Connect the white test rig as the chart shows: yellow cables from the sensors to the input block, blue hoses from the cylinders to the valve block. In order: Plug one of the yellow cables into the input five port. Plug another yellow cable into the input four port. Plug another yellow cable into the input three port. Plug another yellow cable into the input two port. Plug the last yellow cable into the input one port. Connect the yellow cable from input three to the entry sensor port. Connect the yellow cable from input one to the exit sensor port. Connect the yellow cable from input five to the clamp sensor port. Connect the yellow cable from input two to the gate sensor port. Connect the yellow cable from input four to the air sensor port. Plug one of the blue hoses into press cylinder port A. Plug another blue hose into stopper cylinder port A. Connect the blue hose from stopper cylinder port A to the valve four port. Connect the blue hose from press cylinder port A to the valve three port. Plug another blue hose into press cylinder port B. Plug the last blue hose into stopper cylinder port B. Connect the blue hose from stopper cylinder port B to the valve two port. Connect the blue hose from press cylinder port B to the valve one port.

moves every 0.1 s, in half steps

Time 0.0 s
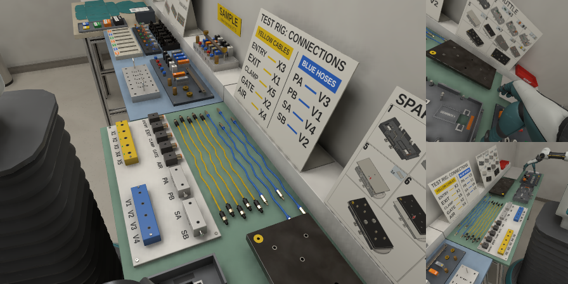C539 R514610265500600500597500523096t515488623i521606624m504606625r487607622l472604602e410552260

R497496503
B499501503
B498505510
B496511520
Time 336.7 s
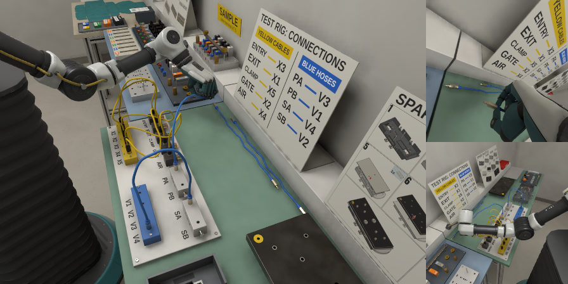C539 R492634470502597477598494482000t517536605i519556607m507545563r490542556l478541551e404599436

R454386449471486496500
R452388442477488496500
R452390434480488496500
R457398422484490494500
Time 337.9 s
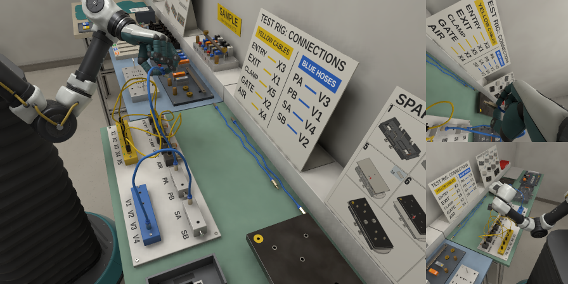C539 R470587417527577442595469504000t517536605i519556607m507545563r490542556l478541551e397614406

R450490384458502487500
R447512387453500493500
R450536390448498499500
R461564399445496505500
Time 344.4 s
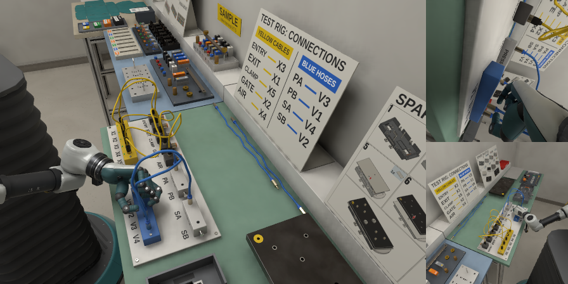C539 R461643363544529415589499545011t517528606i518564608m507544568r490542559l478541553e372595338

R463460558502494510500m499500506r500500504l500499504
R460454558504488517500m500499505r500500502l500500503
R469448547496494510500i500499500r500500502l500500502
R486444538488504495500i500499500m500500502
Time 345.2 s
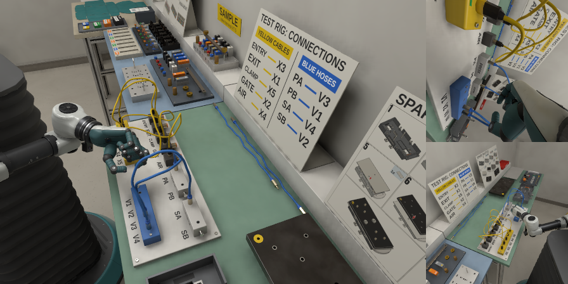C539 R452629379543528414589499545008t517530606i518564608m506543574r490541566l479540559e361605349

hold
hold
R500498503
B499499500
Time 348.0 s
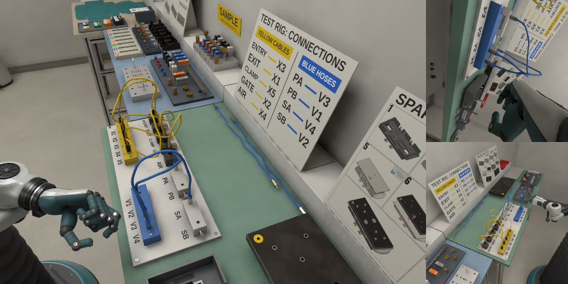C539 R448629330556528422582499558008t517530606i518564608m506543574r490540566l479540559e362604286

B493483515
B492480517
B491477520
B490474522
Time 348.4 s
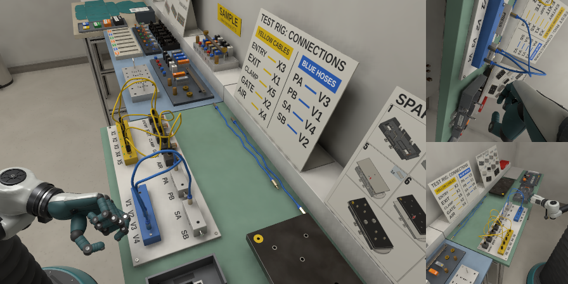C539 R455629329560528425578499562008t517530606i518564608m506543574r490540566l479540559e370604281

B489471525
B488469527
B487467529
B486464530
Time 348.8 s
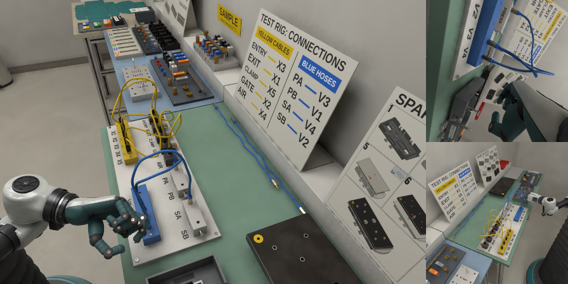C539 R465629328566528430573499568008t517530606i518564608m506543574r490540566l479540559e384604274

B485462532
B485461533
B484460535
B484458536
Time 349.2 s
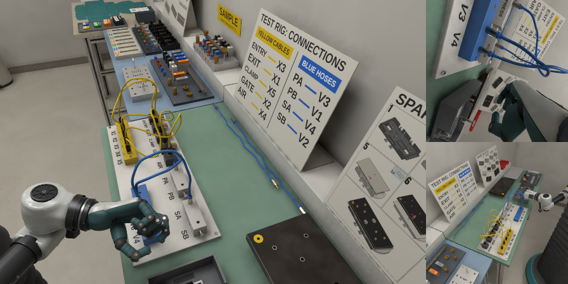C539 R477629328572528437566499575008t517530606i518564608m506543574r490540566l479540559e402604266

B484458536
B483457536
B483456537
B483456537
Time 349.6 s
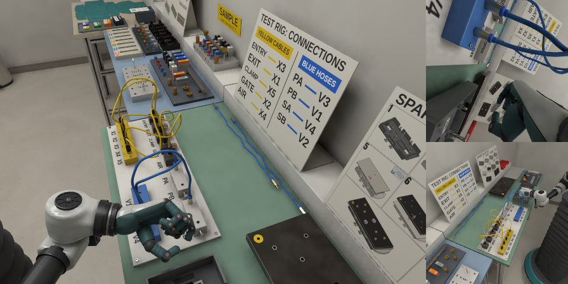C539 R491629329578528445558499582008t517530606i518564608m506543574r490540566l479540559e422604260

B484457537
B484458537
B484458536
B484460534
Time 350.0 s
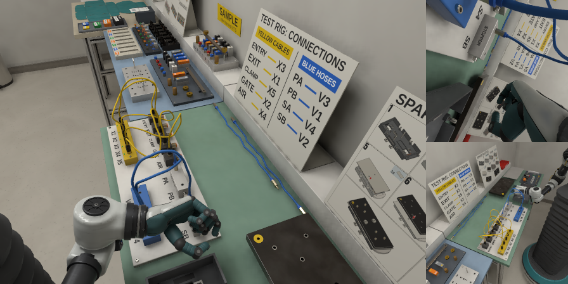C539 R504629332584528453549499587008t517530606i518564608m506543574r490540566l479540559e443605256

B485460534
B485462533
B486464531
B487466529
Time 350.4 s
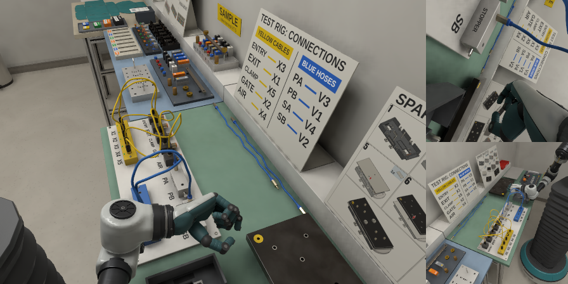C539 R516629335588528461541499591008t517530606i518564608m506543574r490540566l479540559e462605254

B488468527
B488472524
B489474523
B490476521
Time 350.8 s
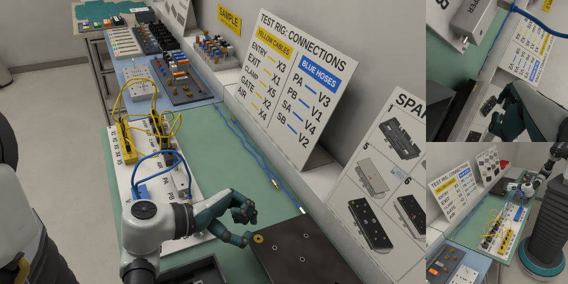C539 R524629338590528468534499594008t517530606i518564608m506543574r490540566l479540559e477605254

B492479518
B493482515
B494486512
B495489509
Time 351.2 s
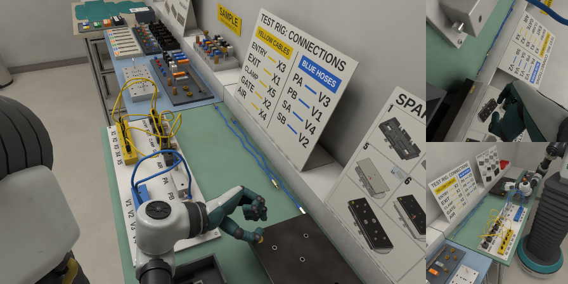C539 R529629341592528471530499595008t517530606i518564608m506543574r490540566l479540559e486605254

B497493506
B499496504
hold
hold
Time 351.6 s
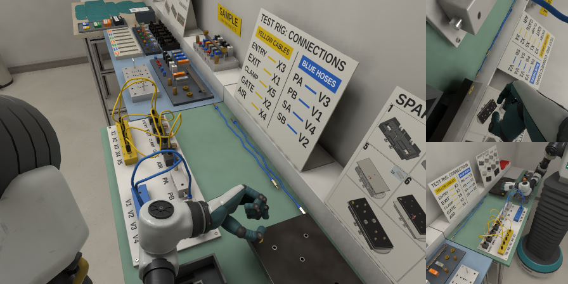C539 R530629341592528472529499596008t517530606i518564608m506543574r490540566l479540559e488605254

hold
hold
R502504528498492506500
R504510556494482513500
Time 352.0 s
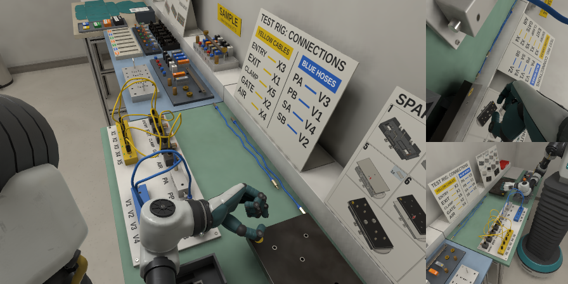C539 R530630344592530475526500597008t517530606i518564608m506543574r490540566l479540559e489605255

R506516587490472518500
R507520602489464519500
R506522612487460521500
R506522614486458522500
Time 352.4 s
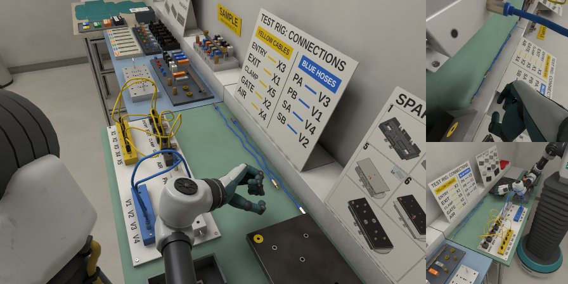C539 R532634364591541493503510599009t517530606i518564608m506543574r490540566l479540559e495606264

R508522619485456524500
R509522617486454522500
R509524617487452521500
R511526616489452519500
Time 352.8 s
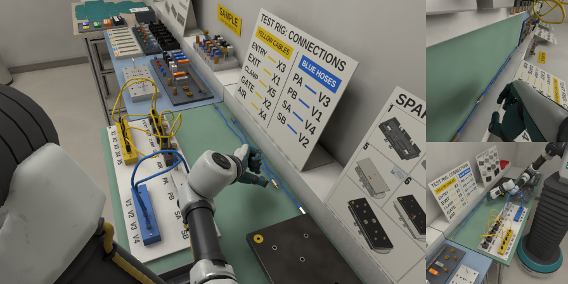C539 R534640388583553515471518594009t517530606i518564608m506543574r490540566l479540559e503605278

R512524614493454520500
R512524614500456521500
R511520603507462519500
R509518587511470518500
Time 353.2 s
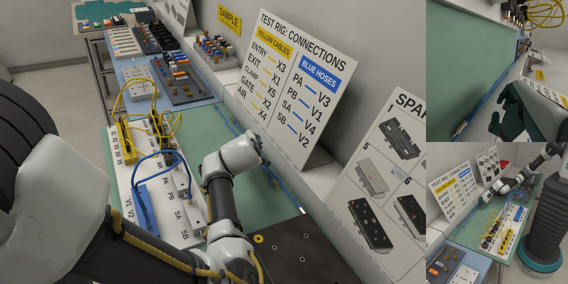C539 R536645410569563536445513583009t517530606i518564608m506543574r490540566l479540559e505605294

R506514569514478515500
R504510554515486513500
R501506538511492509500
R500502524508494507500
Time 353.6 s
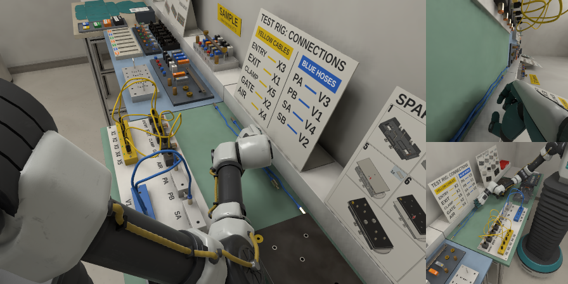C539 R537648420560564547437502578009t517530606i518564608m506543574r490540566l479540559e504604303

R499500513
hold
hold
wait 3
R497496497
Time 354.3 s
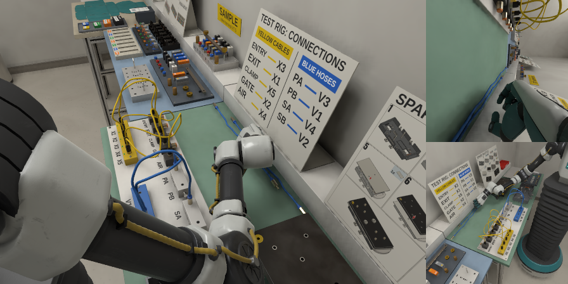C539 R537648421559565548436500577009t517530606i518564608m506543574r490540566l479540559e504604304

R498496496
hold
hold
hold
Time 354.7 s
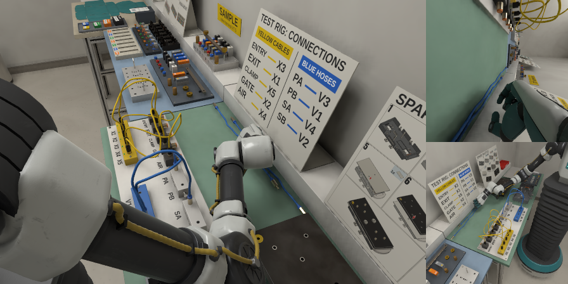C539 R537648421559565549436500577009t517530606i518564608m506543574r490540566l479540559e504604304

R502516501
R506534505501500498500
R508542507
R506534505
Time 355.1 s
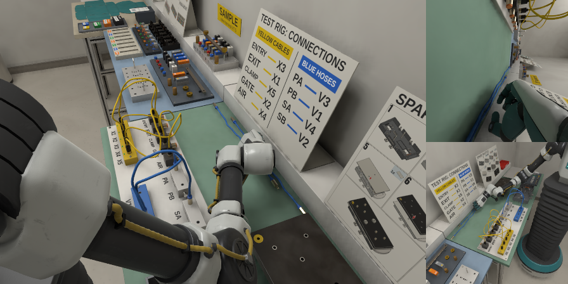C539 R538655422559564549436500577009t517530606i518564608m506543574r490540566l479540559e502605306

R503524500
R500516500
R497510497
R494506498
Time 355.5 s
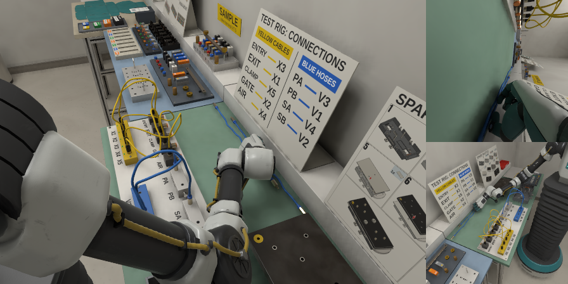C539 R539658422560564549436500577008t517530606i518564608m506543574r490540566l479540559e500606308

R487504494
R479504490
R468504485
R458504482
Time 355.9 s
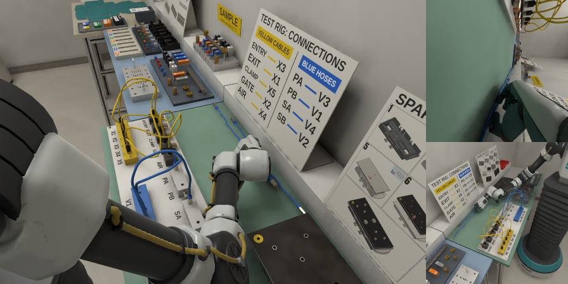C539 R535658421559564549436500577008t516530606i518564608m506543574r490540566l479540559e499607306

R452504479t502500500
R452504479t502500501
R452504479
R452504479
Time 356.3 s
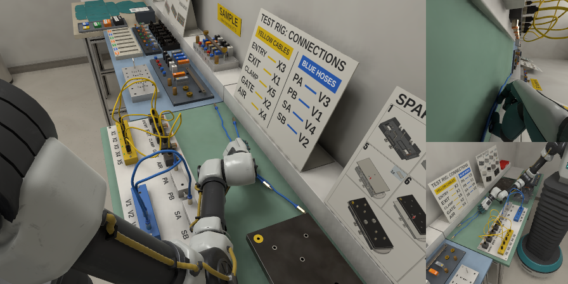C539 R526658418560563549436500577009t516530607i518564608m506543574r490540566l479540559e496610301

R452504479
R455502479t503500500
R468496485
R483486493
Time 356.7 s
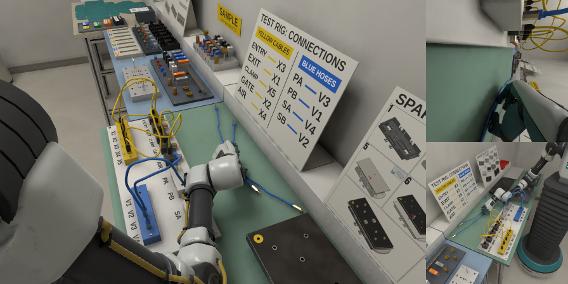C539 R520657415559564549436500577009t518529607i518564608m506543574r490540566l479540559e492612297

R496474499t503501499
R502462501t500501499
R503464500t499500500
R502470501t498500500
